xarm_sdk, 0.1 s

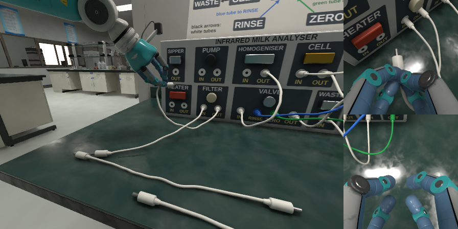R 449 -368 229, 57 0 -82, -57 -71 -40, 22, tips 0 -18 123, 18 0 123, 0 18 123, -18 0 123. L 568 193 153, 54 -45 -71, -6 -86 50, 0, tips 0 2 121, 7 0 123, 0 -10 122, -9 0 122. Base. Head 19 19. Camera 166 30 196, 89 31 -33, 32 -95 0
right.set_servo_cartesian([448.6, -368.1, 229.0, -153.8, -24.0, -50.2])
right.set_gripper_position(149)
right.move_thumb(0.0, -17.8, 123.1)
right.move_index(18.0, 0.0, 122.8)
right.move_middle(0.0, 17.8, 123.0)
right.move_ring(-17.9, 0.0, 123.1)
left.set_servo_cartesian([568.3, 193.0, 152.8, 144.8, -29.8, 15.1])
left.set_gripper_position(0)
left.move_thumb(0.0, 2.4, 121.4)
left.move_index(6.6, 0.0, 122.7)
left.move_middle(0.0, -9.8, 122.2)
left.move_ring(-9.2, 0.0, 122.0)
base.move(0.0, 0.0, 0.0)
head.move(19.0, 18.9)

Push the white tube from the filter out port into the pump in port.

right.set_servo_cartesian([448.5, -368.2, 229.1, -153.8, -24.1, -50.2])
right.set_gripper_position(152)
right.move_index(18.1, 0.0, 122.8)
right.move_middle(0.0, 17.7, 123.0)
right.move_ring(-17.6, 0.0, 123.0)
left.set_servo_cartesian([568.3, 193.0, 152.9, 144.9, -29.7, 15.1])
left.move_thumb(0.0, -16.6, 106.4)
left.move_index(-24.4, 0.0, 96.7)
left.move_middle(0.0, 19.2, 99.2)
left.move_ring(19.8, 0.0, 99.0)
